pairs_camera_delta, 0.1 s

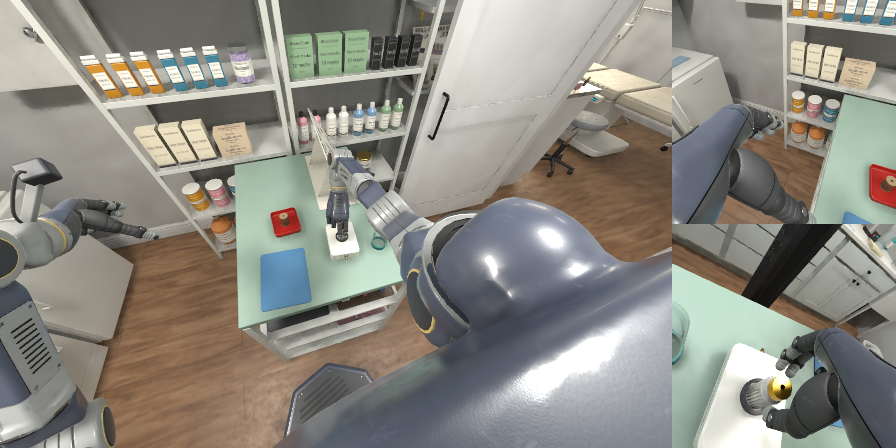R 23 8 821, 0 62 79, -3 79 -62, 42, tips 15 18 125, 24 75 125, 7 75 125, -10 40 66, -22 39 60. L -403 -5 446, 29 10 95, 84 45 -30, 96, tips 15 12 123, 21 -106 124, 4 -106 125, -13 -107 122, -28 -104 102. Base. Head -36 52. Camera 759, 0 -62 -79

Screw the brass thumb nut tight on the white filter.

R: position x=-1 y=+0 z=-1 rotation rx=-0.1 ry=-8.0 rz=-10.2 grip=-1 thumb thumb_x=+1 thumb_y=+0 thumb_z=+0 ring ring_x=+0 ring_y=+0 ring_z=+0 little little_x=+0 little_y=+0 little_z=+0 | L: position x=+0 y=+0 z=+0 | base forward=+0 left=+0 turn_left=+0.0 | head pan=+0.0 tilt=-0.1
